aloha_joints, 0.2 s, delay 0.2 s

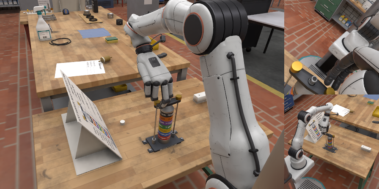R joints -3 26 85 -55 135 122, 521 -12 249, 0 0 -100, -98 -19 0, 29, tips 21 41 176, 34 91 178, 9 91 178, -14 57 94, -30 56 84. Torso joints 505. Base. Camera -100 295 725, 78 -30 -55, -34 -94 3
[-0.058, 0.448, 1.478, -0.965, 2.356, 2.132, 0.22, 0.021, 0.041, 0.176, 0.034, 0.091, 0.178, 0.009, 0.091, 0.178, -0.014, 0.057, 0.094, -0.030, 0.056, 0.084, 0.505, 0.000, 0.000, 0.000]

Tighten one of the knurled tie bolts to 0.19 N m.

[-0.058, 0.448, 1.478, -0.965, 2.356, 2.133, 0.12, 0.021, 0.047, 0.176, 0.033, 0.082, 0.178, 0.008, 0.088, 0.178, -0.014, 0.057, 0.093, -0.030, 0.056, 0.084, 0.505, 0.000, 0.000, 0.000]
